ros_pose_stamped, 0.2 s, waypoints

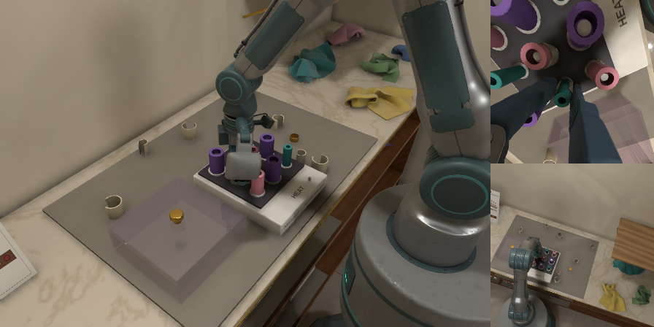R 467 -63 99, 2 0 -100, -44 90 -1, 28. Camera 239 601 727, 23 -73 -65, -95 -31 1
pose: {position: {x: 0.4672, y: -0.0635, z: 0.0989}, orientation: {x: -0.224, y: 0.975, z: -0.001, w: 0.009}}
gripper: {position: 0.0278}

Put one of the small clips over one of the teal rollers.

pose: {position: {x: 0.4667, y: -0.0628, z: 0.0969}, orientation: {x: -0.224, y: 0.975, z: -0.002, w: 0.010}}
gripper: {position: 0.0000}
